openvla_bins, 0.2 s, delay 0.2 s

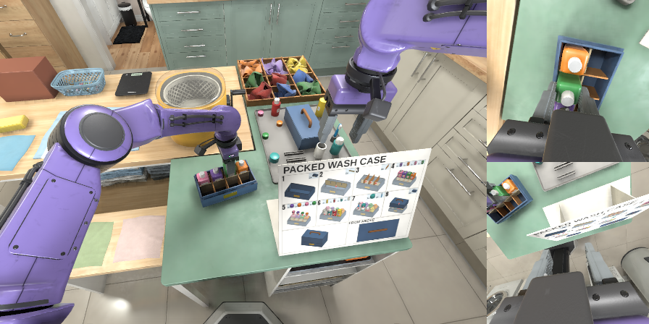R 198 -56 455, 0 62 79, 100 0 0, 56. L -52 12 771, 0 62 79, 35 74 -58, 38. Base. Head 0 52. Camera 706, 0 -62 -79

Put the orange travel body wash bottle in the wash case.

128 128 128 128 128 128 153 128 130 131 128 128 128 77 128 128 128 128 128
